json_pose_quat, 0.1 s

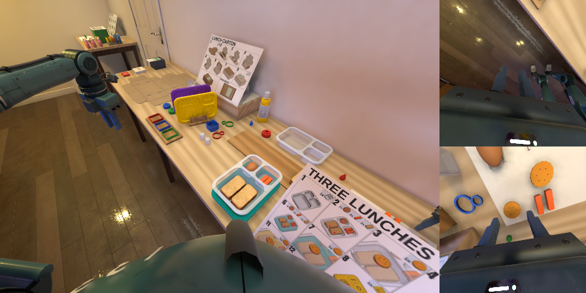R 320 -590 64, 0 0 -100, 81 58 0, 58. L 547 433 219, -1 0 -100, -30 -95 0, 26. Base. Head 6 45. Camera 110 8 578, 71 7 -70, 10 -100 0
{"right": {"position": [0.320, -0.590, 0.064], "rotation": [0.001, -0.458, -0.889, 0.001], "gripper": 0.058}, "left": {"position": [0.547, 0.433, 0.219], "rotation": [0.001, -0.989, 0.151, 0.003], "gripper": 0.026}, "base": [0.000, 0.000, 0.000], "head": [0.098, 0.779]}

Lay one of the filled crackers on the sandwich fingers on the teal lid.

{"right": {"position": [0.317, -0.592, 0.039], "rotation": [0.002, -0.461, -0.887, 0.001]}, "left": {"position": [0.547, 0.433, 0.218]}}
